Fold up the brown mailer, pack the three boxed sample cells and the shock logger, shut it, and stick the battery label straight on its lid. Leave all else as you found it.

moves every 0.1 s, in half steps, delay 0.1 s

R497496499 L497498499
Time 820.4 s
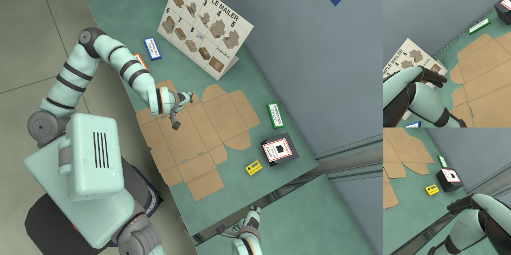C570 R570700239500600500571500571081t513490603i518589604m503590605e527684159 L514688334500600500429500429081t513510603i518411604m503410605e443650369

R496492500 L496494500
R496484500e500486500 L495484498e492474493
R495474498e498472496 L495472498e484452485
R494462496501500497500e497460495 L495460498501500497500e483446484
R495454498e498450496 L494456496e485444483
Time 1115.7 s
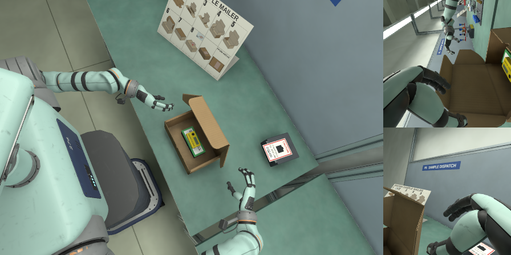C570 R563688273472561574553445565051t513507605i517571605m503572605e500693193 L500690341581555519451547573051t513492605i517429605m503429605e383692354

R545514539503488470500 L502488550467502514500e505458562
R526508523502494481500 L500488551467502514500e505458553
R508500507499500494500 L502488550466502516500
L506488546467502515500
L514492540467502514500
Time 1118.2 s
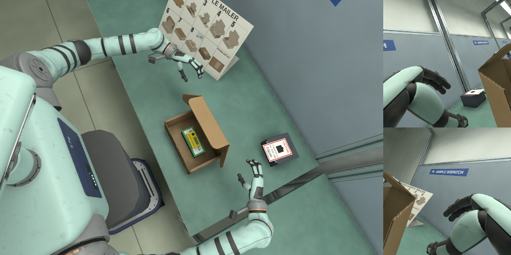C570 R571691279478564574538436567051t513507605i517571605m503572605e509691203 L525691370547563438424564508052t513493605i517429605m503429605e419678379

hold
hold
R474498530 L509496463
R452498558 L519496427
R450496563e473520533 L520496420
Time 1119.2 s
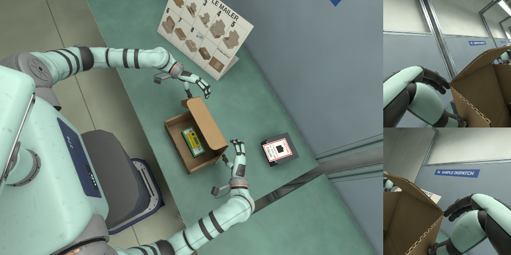C570 R557691298478564574538436567053t511506604i517571605m503572605e501696212 L532691347547563438424564508053t512494605i517429605m503429605e422681376

R461510496506498493500t502501500 L475510470503500492500t501499500e477520484
R464518495508498489500 L473518475503502488500t502498500
R470526492510496489500t503501500e466512494 L473524480504504485500
R473530490510496489500t504501500e473508486 L477530484503504483500t503498500
R474532488509496487500e472508487 L477532484504504485500
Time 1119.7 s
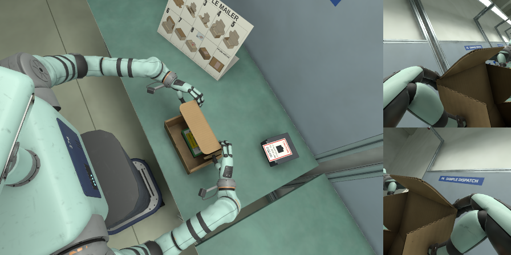C570 R547697296482560578530428563052t512507604i517572605m503572605e491701210 L525697340552560439432572512052t512493605i517428605m503429605e415689368

R474532488508498489500e473506486 L475534485505502487500t503499500
R474532488507498492500e476504482 L473534486503502488500
R473534486506496490500t502500501e476504487 L473534486501504488500
R474536488506496490500e480504490 L474536488502504490500t501500500i501502500
R478534491507498492500t501500501e486502489 L480534490504502489500
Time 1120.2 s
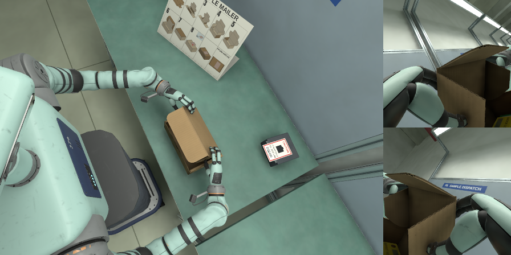C570 R541705293485557581522422558052t513507605i517572605m503572605e485702206 L519705337557556439440578516052t513492604i517427605m503429605e411695359

R488520494505498496500i501499500e494500492 L488522493t501501500
R495504498 Li500503500
Rt500503500i500497500m500498500
Rt500506499i499495500
R499496498501502502500t500504500i500497500 Lt501501500i500502501m500499500
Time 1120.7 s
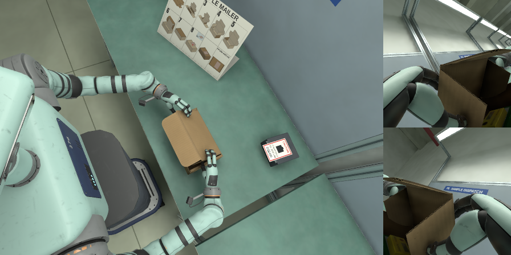C570 R539709292486555582519420557051t513507605i518571605m503571605e483702205 L517709336558555440443580518053t513493604i518428605m503429605e409697355

R500492487507512506500t500501500i501500500m500501500 L496496497507502501500
R501488475513522509500t501498500i501502500m500502500e457506489 L495494498514504502500t501501500i499502500
R499486470516528510500t501497500i500503500m500503500e451506481 L495492498517506503500
R501488469517528512500t501496500i500504500m500503500e451504481 L496494495515506504500
R501488469517528512500t500490500i500510500m500509500e454502486 L496494495515504504500
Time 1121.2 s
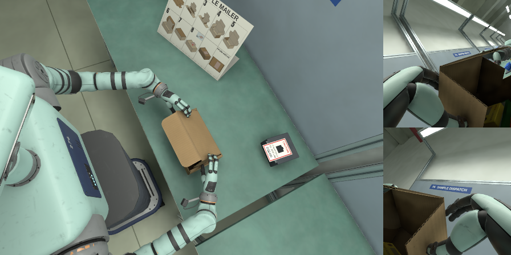C570 R541707287498545589536417543055t513506605i518573605m503573605e473703201 L517709336555563445442576528055t513495604i517427605m503428605e409695360

R499486470517528512500t500487499i499510500m500513500e452500487 L496494497517504503500
R489476468513524509500t500491499i499508500e451496481 L496492497517506503500i501503500
R475466470510518506500i500505500e451492472 L495494498517506503500t499499500
R455452470506510504500t500498500i500503500e451488461 L495494498517506503500
R442442475e453484456 L495494498515504504500i501503500
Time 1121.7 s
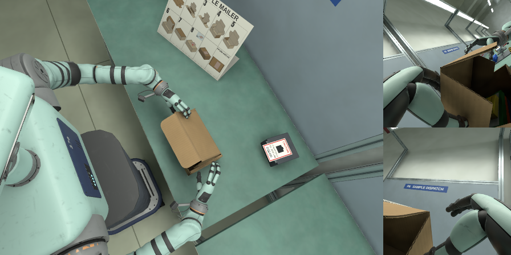C570 R536699278513536592549417526080t513494604i518586605m503586605e460702193 L516708336550573453441569542055t513494604i517427605m503428605e409690366

R442440499e467486467 L496494497510502502500
R450446526e485492483
R459464553e502502504
R464480573e509510524
R465492581e510512535
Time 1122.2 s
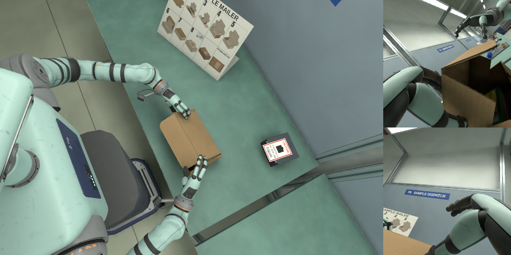C570 R523688287513536592549417526080t513493604i518586605m503586605e457701190 L516708336549575456440566546054t513494604i518428605m503428605e410689368

R464500574502498499500e511510532 L497498499
R477502544 Li500502501
R491500513
hold
Li500503500
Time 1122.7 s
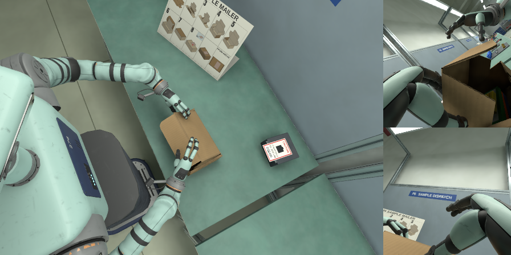C570 R518688298512535593549416525080t513493604i518586605m503586605e458702195 L515708336549575455441566546054t513494604i518427606m503428605e409689368

hold
hold
R502522495500496500500 L492498493500496500500
R505544491500492500500 L482498486500492500500
R509546496500494500500e495504518 L483498488503494501500
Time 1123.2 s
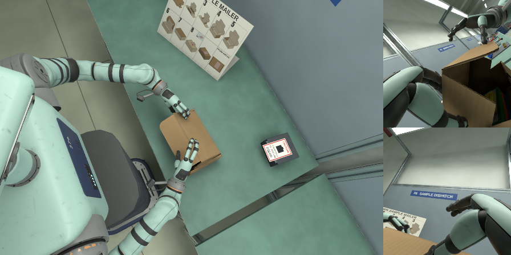C570 R519693297509535593548417527080t514493604i518586605m503586605e455702198 L514708335550575457439566544054t513494604i518428606m503428605e407689367

R518544505e512504516 L491498491505498502500
R524536509e517506521 L497498493507502501500i501501499
R525528510t498499500e515506522 L498498496
R520522510t497499500 L498500496504500500500
R514514507t496500500 L496498497507500501500
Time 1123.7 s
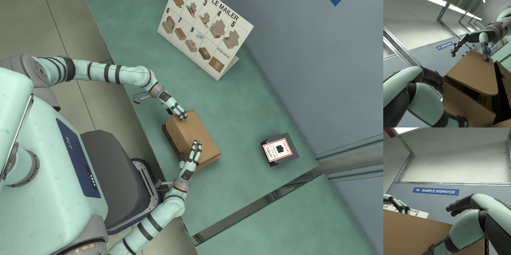C570 R524703300508535593548417527080t515493604i518586605m503586605e458704203 L512708334550577461438563546053t513494604i518429605m503428605e405688368

R505510502t496500500 L492500493513502505500
R496510497t495500500 L490502489520504506500i500500501
R496508495 L490502487525506506500i500500501
R496506495 L489504485526508508500
R495502494 L489506485527508510500i500501500
